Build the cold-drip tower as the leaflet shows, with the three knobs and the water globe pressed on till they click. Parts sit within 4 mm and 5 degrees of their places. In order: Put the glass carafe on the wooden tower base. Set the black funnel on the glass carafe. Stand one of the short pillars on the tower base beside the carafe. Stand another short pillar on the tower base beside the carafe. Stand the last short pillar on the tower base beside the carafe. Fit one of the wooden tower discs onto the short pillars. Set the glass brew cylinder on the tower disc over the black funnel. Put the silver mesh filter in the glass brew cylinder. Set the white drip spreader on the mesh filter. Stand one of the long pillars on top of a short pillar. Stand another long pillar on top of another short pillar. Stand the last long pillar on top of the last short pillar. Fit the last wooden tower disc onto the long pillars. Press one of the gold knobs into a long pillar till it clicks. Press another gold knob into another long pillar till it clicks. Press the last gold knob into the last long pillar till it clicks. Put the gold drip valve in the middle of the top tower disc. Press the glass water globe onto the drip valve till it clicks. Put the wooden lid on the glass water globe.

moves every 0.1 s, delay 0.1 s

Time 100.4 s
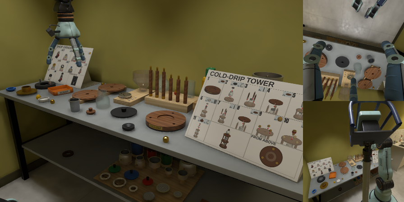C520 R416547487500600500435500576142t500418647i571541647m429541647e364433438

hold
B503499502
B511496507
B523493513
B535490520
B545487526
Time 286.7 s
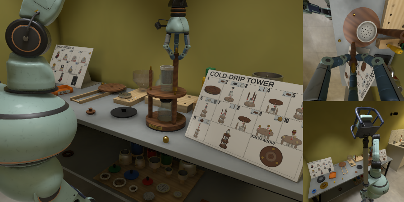C520 R523542489500600500589500546015t500484645i513507646m487507645e446443469

R500502501
R500503501
R500504501
R500504500
R500504500
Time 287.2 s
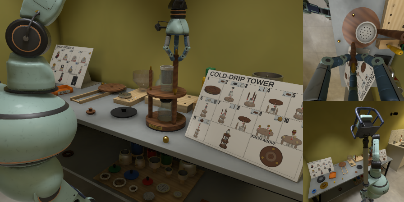C520 R523544490500600500589500546015t500484645i513507646m487507645e447444470

R500504500
R500504500
R500503500
R500504500
R500504500
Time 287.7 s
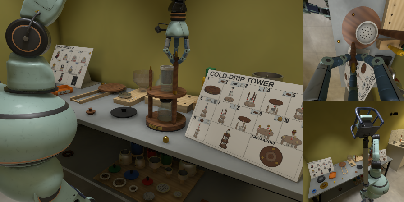C520 R523546490500600500589500546015t500484645i513507646m487507645e448444470

R500504500
R500504500
R500504500
R500499500
R500499500i487492492m513493493
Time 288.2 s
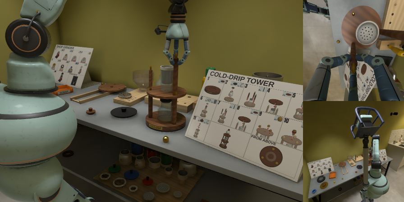C520 R523547489500600500589500546014t500484645i513507645m486507645e448445470

hold
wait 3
Rt500506498i492495496m507496497
Rt500501500i499500500m501500500
Rt500498500i502501500m498501500
Rt500496500i503502500m497502500
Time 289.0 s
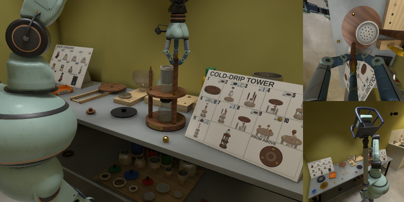C520 R523547489500600500589500546017t500483646i514507646m485508646e448445470

Rt500491500i509505500m492504500
Rt500491500i509505500m492505500
Rm494504501
Rt500497501i503502501
hold
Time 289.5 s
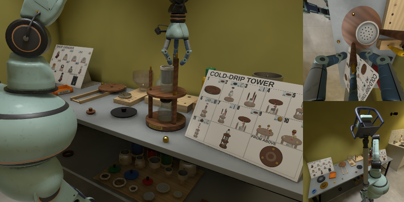C520 R523547489500600500589500546038t500473646i523513646m477513646e448445470

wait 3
R500494500
R500487500
R500480500
R500475501
R499468505
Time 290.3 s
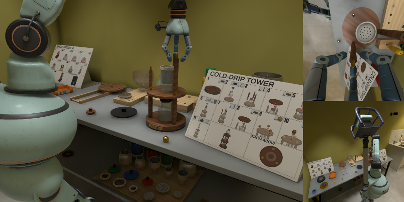C520 R523542490500600500589500546039t500472647i524513647m477513647e446443469

R497465512
R492473525
R488485537
R487495543
R486499544t500501500
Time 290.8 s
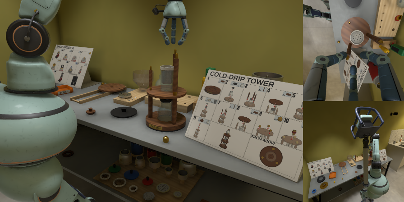C520 R519527502500600500589500546038t500472647i524513647m477513647e441441473

R485500544
R485499544
R485500546
R484502547
R485503546
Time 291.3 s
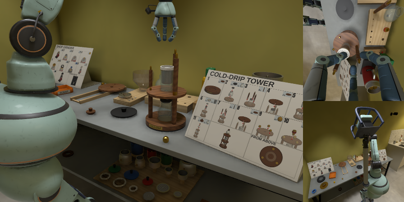C520 R511527524500600500589500546038t500473647i524513647m477513647e440443480

R486505547
R487509546
R487513544i499500500
R488518542
R489522541
